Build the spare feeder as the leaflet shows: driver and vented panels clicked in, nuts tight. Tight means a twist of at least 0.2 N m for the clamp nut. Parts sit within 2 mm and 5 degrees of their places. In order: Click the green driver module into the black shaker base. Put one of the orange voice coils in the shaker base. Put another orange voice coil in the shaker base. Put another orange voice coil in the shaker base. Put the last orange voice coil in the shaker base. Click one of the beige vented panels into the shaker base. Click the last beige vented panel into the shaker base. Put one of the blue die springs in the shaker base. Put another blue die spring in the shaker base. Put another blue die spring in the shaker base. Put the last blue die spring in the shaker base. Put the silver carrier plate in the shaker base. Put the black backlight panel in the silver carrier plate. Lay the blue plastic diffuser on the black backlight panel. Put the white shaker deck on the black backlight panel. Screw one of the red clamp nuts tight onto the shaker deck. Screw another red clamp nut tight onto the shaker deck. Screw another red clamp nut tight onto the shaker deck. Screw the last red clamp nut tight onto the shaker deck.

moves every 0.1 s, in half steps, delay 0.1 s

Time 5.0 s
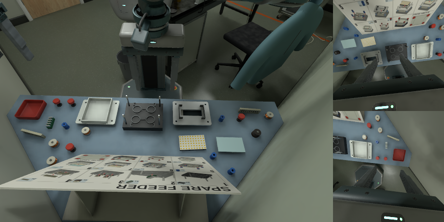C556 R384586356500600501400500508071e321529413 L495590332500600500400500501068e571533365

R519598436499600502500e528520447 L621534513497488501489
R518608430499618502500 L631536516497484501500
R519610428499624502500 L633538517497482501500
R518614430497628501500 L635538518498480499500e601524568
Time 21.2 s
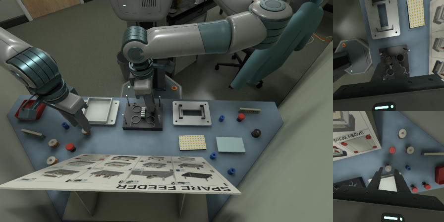C556 R427631322500600500408500540042e360546371 L487631345509600500499500400026e565556361

L499508504
L499512504
L501514503
L501516503
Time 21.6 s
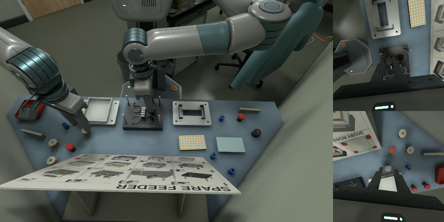C556 R427631322500600500408500540042e360546371 L487633345509600500499500400026e564557361

hold
hold
hold
R502506501 L501506503500500500510
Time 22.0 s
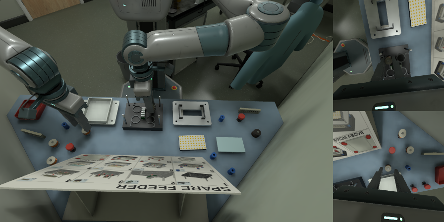C556 R427631323500600500408500540042e360546371 L487634345509600500499500400026e564558361

R503516499 L501506503500500500509
R503530499
R502540501 L502496501
R502540504 L501482503
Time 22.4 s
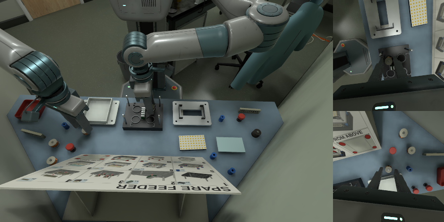C556 R427634322500600500408500540042e360547371 L487635345509600500499500400035e564558361

R501534503 L499464502
R502522501 L498434503
L503410502e508444503
R501506503 L532398502499502502500
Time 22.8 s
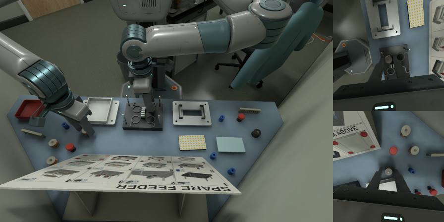C556 R427640322500600500408500540042e361551371 L487628345509600500499500400035e564556361

R501500503500500500460 L569406505
R501498503500500500460 L605432505501502503500
R503498502500500500469 L629460504
R502498501 L642488503502502504500
